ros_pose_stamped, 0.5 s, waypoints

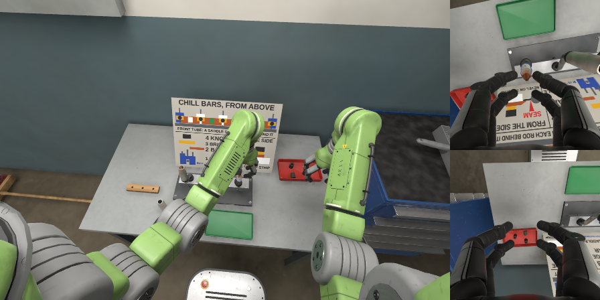R 464 -281 1041, 0 0 -100, -1 100 0, 39, tips 18 -27 146, 18 28 146, -18 28 147, -18 -27 146. L 495 -23 982, 0 0 -100, 19 98 0, 24, tips 19 20 147, 18 -20 146, -18 -20 147, -18 20 146. Base. Head 5 55. Camera 105 5 1666, 57 5 -82, 9 -100 0
right_pose: {position: {x: 0.4635, y: -0.2814, z: 1.0408}, orientation: {x: 0.003, y: -1.000, z: -0.001, w: 0.001}}
right_gripper: {position: 0.0390}
right_thumb: {thumb_x: 0.0181, thumb_y: -0.0272, thumb_z: 0.1462}
right_index: {index_x: 0.0184, index_y: 0.0279, index_z: 0.1464}
right_middle: {middle_x: -0.0184, middle_y: 0.0279, middle_z: 0.1466}
right_ring: {ring_x: -0.0184, ring_y: -0.0275, ring_z: 0.1464}
left_pose: {position: {x: 0.4948, y: -0.0231, z: 0.9816}, orientation: {x: -0.094, y: -0.996, z: 0.000, w: 0.000}}
left_gripper: {position: 0.0237}
left_thumb: {thumb_x: 0.0186, thumb_y: 0.0195, thumb_z: 0.1467}
left_index: {index_x: 0.0184, index_y: -0.0202, index_z: 0.1464}
left_middle: {middle_x: -0.0184, middle_y: -0.0202, middle_z: 0.1467}
left_ring: {ring_x: -0.0184, ring_y: 0.0198, ring_z: 0.1463}
base: {forward: 0.0000, left: 0.0000, turn_left: 0.000}
head: {pan: 0.086, tilt: 0.959}

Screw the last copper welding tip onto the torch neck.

right_pose: {position: {x: 0.4636, y: -0.2814, z: 1.0407}, orientation: {x: 0.003, y: -1.000, z: 0.000, w: 0.001}}
right_gripper: {position: 0.0392}
right_thumb: {thumb_x: 0.0181, thumb_y: -0.0264, thumb_z: 0.1461}
right_index: {index_x: 0.0184, index_y: 0.0276, index_z: 0.1464}
right_middle: {middle_x: -0.0184, middle_y: 0.0281, middle_z: 0.1466}
right_ring: {ring_x: -0.0184, ring_y: -0.0277, ring_z: 0.1464}
left_pose: {position: {x: 0.4943, y: -0.0116, z: 0.9815}, orientation: {x: 0.212, y: -0.977, z: -0.002, w: -0.001}}
left_thumb: {thumb_x: 0.0186, thumb_y: 0.0193, thumb_z: 0.1468}
left_index: {index_x: 0.0184, index_y: -0.0203, index_z: 0.1464}
left_middle: {middle_x: -0.0184, middle_y: -0.0201, middle_z: 0.1468}
left_ring: {ring_x: -0.0184, ring_y: 0.0198, ring_z: 0.1460}
base: {forward: 0.0001, left: 0.0000, turn_left: 0.000}
head: {pan: 0.087, tilt: 0.959}
